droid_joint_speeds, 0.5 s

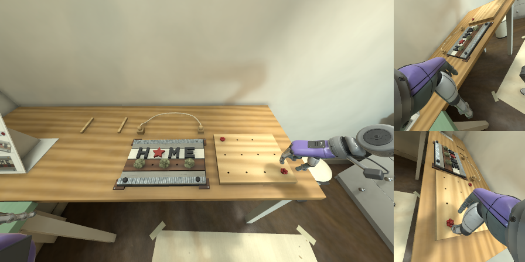R joints 83 87 -81 105 116 -43 -60, 405 -350 58, 1 0 -100, 52 85 0, 23, tips 15 21 124, 15 73 126, 6 44 74, -10 40 66. L joints -32 33 72 122 96 -83 -52, 190 458 108, 0 0 -100, -86 50 0, 70, tips 15 12 123, 16 -102 125, 6 -44 74, -10 -40 66. Torso joints 441. Base. Head 0 47. Camera 162 0 501, 69 0 -73, 0 -100 0

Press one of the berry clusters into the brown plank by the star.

[-0.07, -0.07, -0.03, -0.08, 0.02, 0.07, -0.07, 0.76, 0.000, 0.000, 0.000, 0.000, 0.000, 0.000, 0.000, 0.000, 0.000, 0.000, 0.000, 0.000, 0.00, 0.00, 0.00, 0.00, 0.00, 0.00, 0.00, 0.31, 0.000, -0.007, 0.002, -0.002, 0.008, 0.003, 0.000, 0.000, 0.000, 0.000, 0.000, 0.000, 0.000, 0.000, 0.000, 0.000, 0.00, 0.00]
